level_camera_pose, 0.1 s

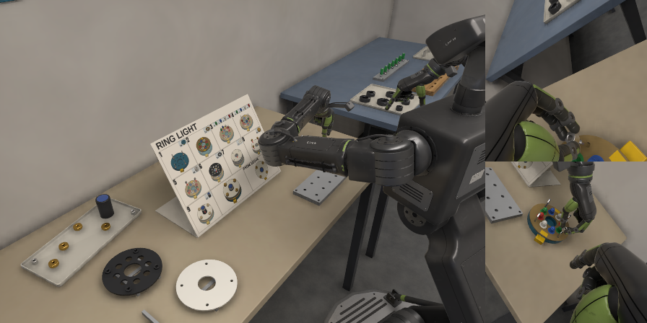R 555 574 1181, -1 100 -1, -97 -1 23, 72, tips 15 -12 123, 15 105 124, 7 44 75, -10 40 66, -21 39 60. L 300 698 1234, 2 100 2, -40 3 -92, 6, tips 15 -36 124, 24 -57 125, 6 -57 125, -10 -41 59, -22 -40 54. Base. Camera 1614, -1 55 83, 100 2 0
R639644545499600499403499523072t500500500i500500500m500500500r500500500l500500500 L575674559502600502460503408006t500500500i500500500m500500500r500500500l500500500 B500500500

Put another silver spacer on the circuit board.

Rt501500500i500500501 L575675559502600502460503408000t501494498i499504499m500503499
